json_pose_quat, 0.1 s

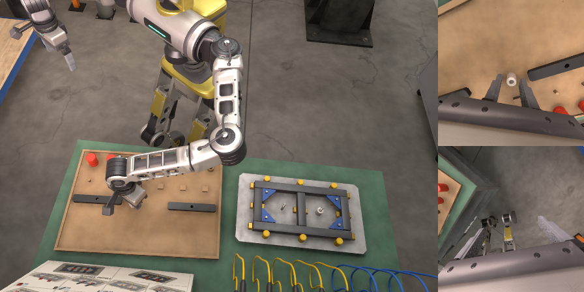R 343 -212 226, 0 0 -100, 0 -100 0, 110. L 486 246 37, 0 0 -100, 11 -99 0, 36. Base. Camera 639 666 1032, -42 -31 -85, -66 75 6
{"right": {"position": [0.343, -0.212, 0.226], "rotation": [0.000, -1.000, 0.000, 0.000], "gripper": 0.110}, "left": {"position": [0.486, 0.246, 0.037], "rotation": [0.000, -0.998, -0.057, 0.002], "gripper": 0.036}, "base": [0.000, 0.000, 0.000]}

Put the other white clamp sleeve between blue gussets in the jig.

{"right": {"position": [0.343, -0.213, 0.226]}, "left": {"position": [0.486, 0.246, 0.029], "rotation": [0.000, -0.998, -0.057, 0.001]}}
